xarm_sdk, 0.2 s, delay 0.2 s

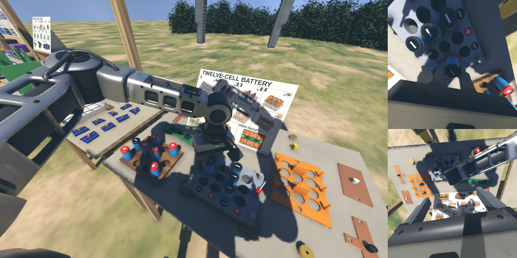R 403 5 435, 0 0 -100, 16 99 0, 110. L 385 16 92, 0 0 -100, -45 89 0, 32. Base. Head 12 41. Camera 123 17 459, 74 16 -65, 21 -98 0
right.set_servo_cartesian([403.4, 4.5, 434.7, 179.9, -0.1, 170.8])
right.set_gripper_position(850)
left.set_servo_cartesian([384.8, 16.5, 91.8, -179.9, -0.2, -153.2])
left.set_gripper_position(244)
base.move(0.0, 0.0, 0.0)
head.move(11.9, 40.8)

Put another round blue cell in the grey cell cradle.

left.set_servo_cartesian([384.8, 16.6, 68.6, -179.9, -0.1, -153.2])
left.set_gripper_position(159)
base.move(-0.1, 0.0, 0.0)
